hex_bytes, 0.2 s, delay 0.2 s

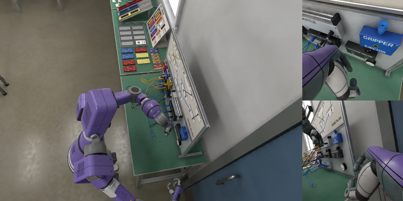R 268 1456 237, -26 50 82, 72 -47 51, 12, tips 18 28 106, 18 66 108, 6 43 74, -10 40 66. L 240 1338 537, 7 89 -46, -50 -37 -78, 9, tips 17 -29 106, 18 -64 108, 7 -43 74, -10 -40 66. Base. Camera 1576, 7 85 52, 100 -8 0

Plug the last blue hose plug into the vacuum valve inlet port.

800800800800800800E0180080080080080080080080080080080080079B85193487378495FE4B800800800800800800800800800800800800800800800
